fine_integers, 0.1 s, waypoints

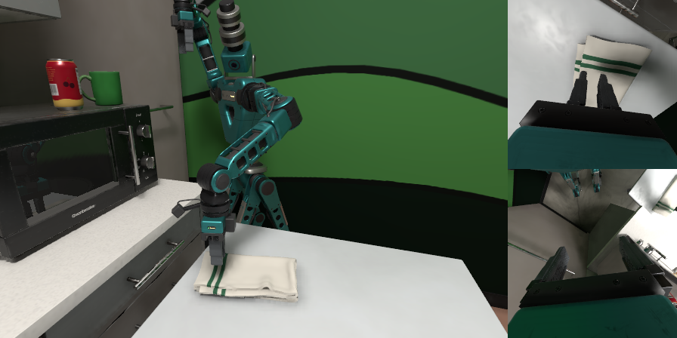R 281 34 1362, 0 0 -100, 0 100 0, 94. L 385 619 833, 0 1 -100, -52 -85 0, 22. Camera 574 1191 1259, -43 -85 -31, -89 45 0
28133,3396,136218,-9,31412,14,9400,38540,61869,83261,-30203,8478,39,2240

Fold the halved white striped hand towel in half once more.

28128,3410,136205,-4,31414,16,9400,39150,61342,81361,-29969,9270,37,2240
